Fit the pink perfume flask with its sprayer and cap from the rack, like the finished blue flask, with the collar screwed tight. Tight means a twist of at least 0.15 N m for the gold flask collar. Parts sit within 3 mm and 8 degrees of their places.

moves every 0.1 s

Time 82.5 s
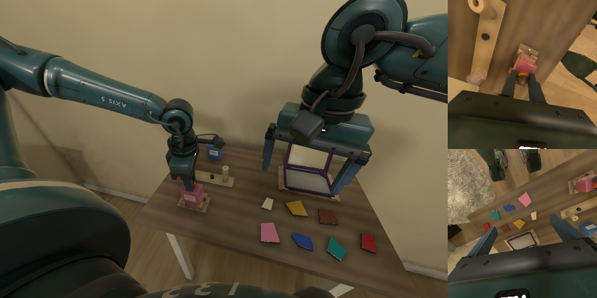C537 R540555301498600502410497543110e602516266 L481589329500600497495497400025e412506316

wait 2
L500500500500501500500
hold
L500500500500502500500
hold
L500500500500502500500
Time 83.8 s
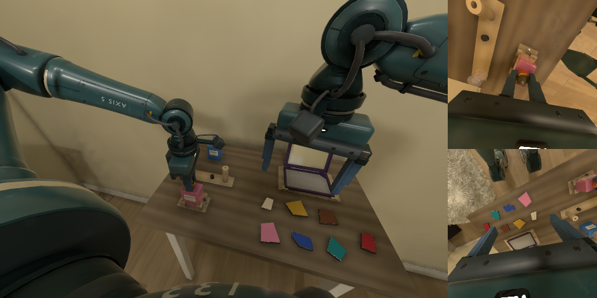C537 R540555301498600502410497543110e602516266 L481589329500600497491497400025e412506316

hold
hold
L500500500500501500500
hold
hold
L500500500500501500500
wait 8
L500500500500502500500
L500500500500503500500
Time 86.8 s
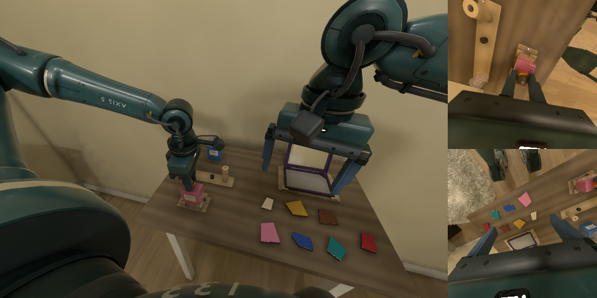C537 R540555301498600502410497543110e602516266 L481589329500600497486497401025e412506316

L500500500500502500500
L500500500500500500500
hold
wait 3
L500500500500500500515
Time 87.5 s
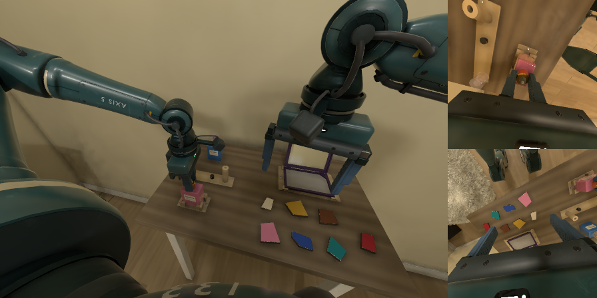C537 R540555301498600502410497543110e602516266 L481589329500600497485497401025e412506316

L500500500500500500511
hold
hold
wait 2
L500496500
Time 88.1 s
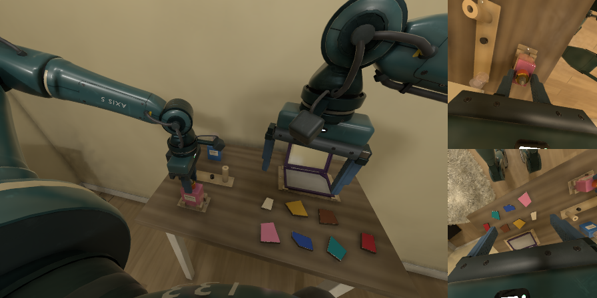C537 R540555301498600502410497543110e602516266 L481589329500600497485497401036e412506316

L500491500
L500487500
L500485500500501500503
L500483500
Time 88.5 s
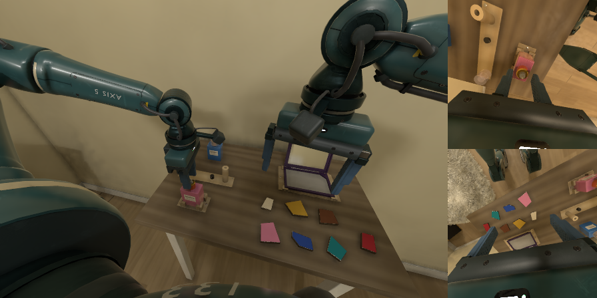C537 R540555301498600502410497543110e602516266 L481583329500600497484497401039e410505314

L501483502500501500495
L505484510500502500500
L509487517500502500497
L511494519
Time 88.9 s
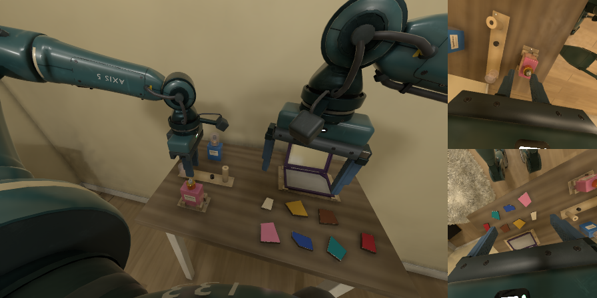C537 R540555301498600502410497543110e602516266 L484577334500600497482497402033e412502314

L511499520500501500500
L510504521500502500500
L510507522
L511510521500501500503
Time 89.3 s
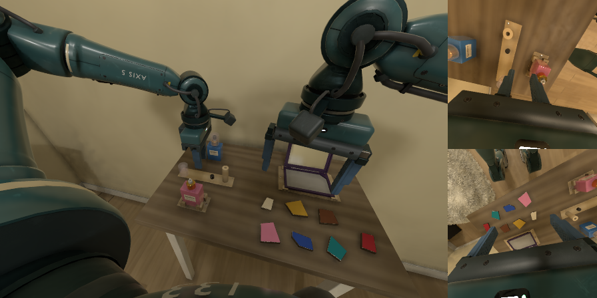C537 R540555301498600502410497543110e602516266 L489579343500600497480497402035e419501318

L511512520500501500497
L509514517501501500500
L507515514501501499500
L506515511500502499500
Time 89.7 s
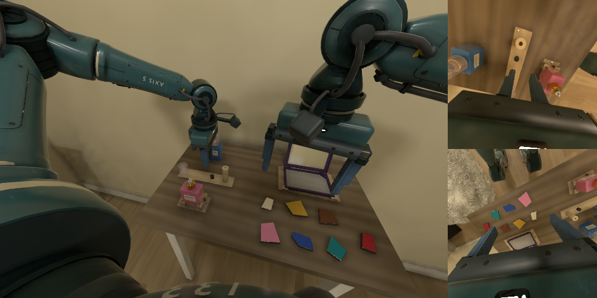C537 R540555301498600502410497543110e602516266 L492585350500600497479497402030e426502323

L505516509500502500500
L504519507
L503521506500501500503e507510508
L502520504
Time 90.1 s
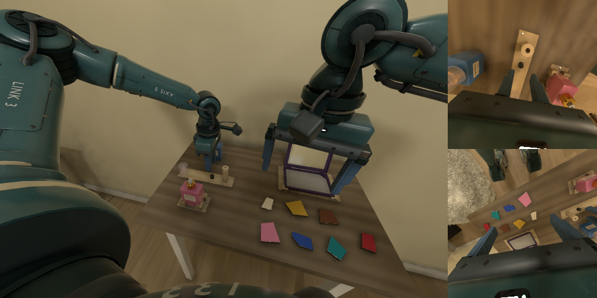C537 R540555301498600502410497543110e602516266 L494594353500600496476496403033e430506326

L501517502501501500495
L501514501501501500500
L500510500
L500505500
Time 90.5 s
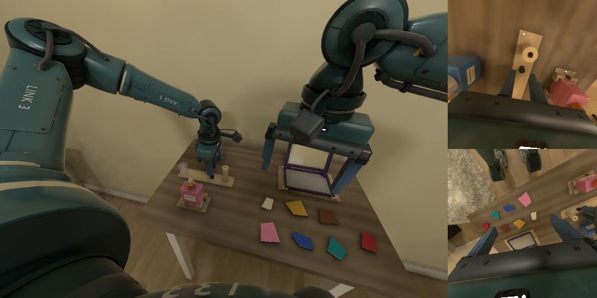C537 R540555301498600502410497543110e602516266 L494599353500600497476497403028e432508328

hold
L500500500
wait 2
L500503501
L500506501500500500497
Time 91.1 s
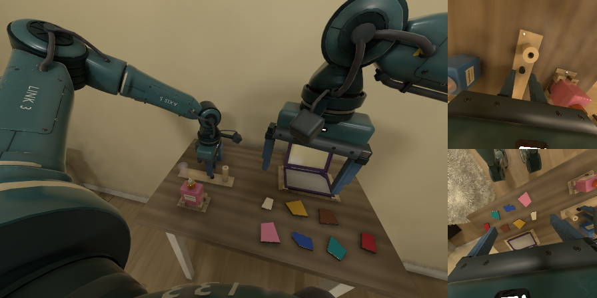C537 R540555301498600502410497543110e602516266 L494600353500600497476497403028e433508329

L500509501500500500507
L500510501
L500511501
L500512501
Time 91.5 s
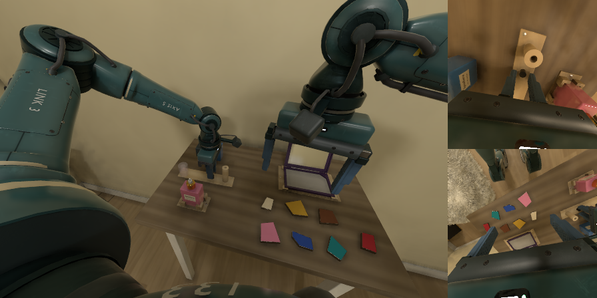C537 R540555301498600502410497543110e602516266 L494605354500600497476497403025e434510330

L501510500
L500507499500500500503
hold
L500501500500500500495
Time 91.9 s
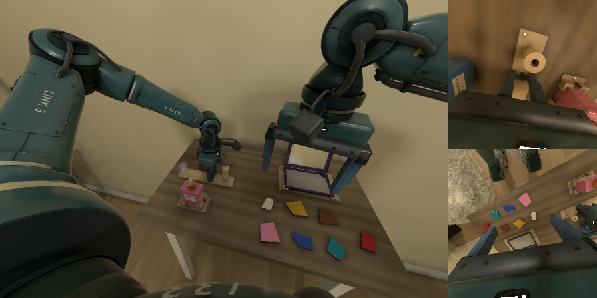C537 R540555301498600502410497543110e602516266 L494607354500600497476497403027e435511331

hold
hold
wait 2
L500499500500500500496
hold
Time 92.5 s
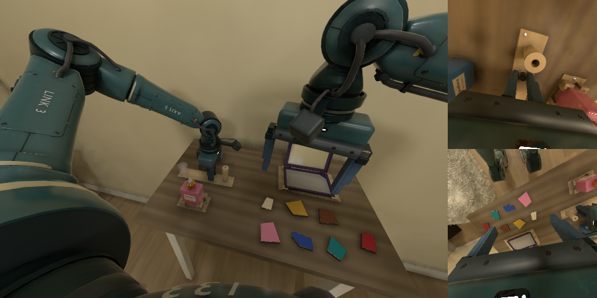C537 R540555301498600502410497543110e602516266 L495607354500600497476497403019e435511331

L500500499500500500494
hold
L500500500500500500495
hold
L500500500500500500495
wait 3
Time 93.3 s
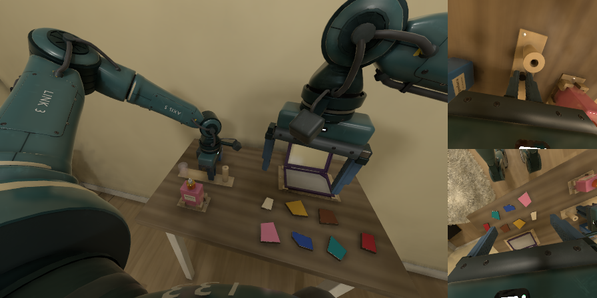C537 R540555301498600502410497543110e602516266 L495607353500600497476497403014e435511331

L500497500
L500493500
L500488501
L500485501
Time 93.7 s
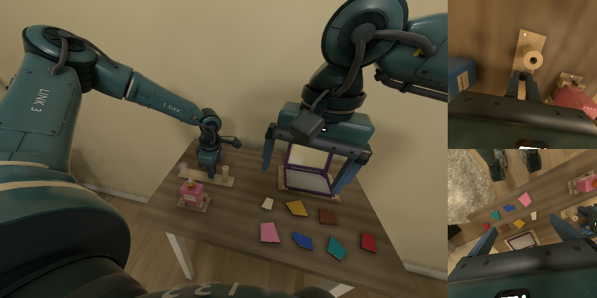C537 R540555301498600502410497543110e602516266 L495604354500600497476497403014e434510330

L500481500
L499478499
L498476496e489494493
L497476493
